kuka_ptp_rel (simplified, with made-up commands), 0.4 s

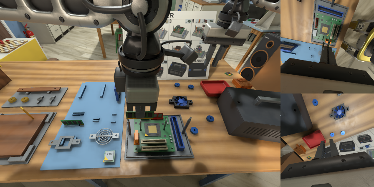R joints 107 53 -95 88 -80 100 -129, 480 -300 147, 0 0 -100, 27 96 0, 17. L joints 112 11 -89 112 -67 87 6, 290 -24 142, -1 2 -100, -100 7 1, 2. Torso joints 379. Base. Head -6 45. Camera 121 -8 370, 71 -7 -70, -10 -100 0

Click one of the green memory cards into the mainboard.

R: PTP_REL {A1 0.02, A2 0.06, A3 0.01, A4 0.10, A5 0.00, A6 0.00, A7 0.05}
L: PTP_REL {A1 -4.50, A2 -7.66, A3 -5.45, A4 -0.17, A5 -6.76, A6 -6.27, A7 5.99}
L: GRIP(0.0)
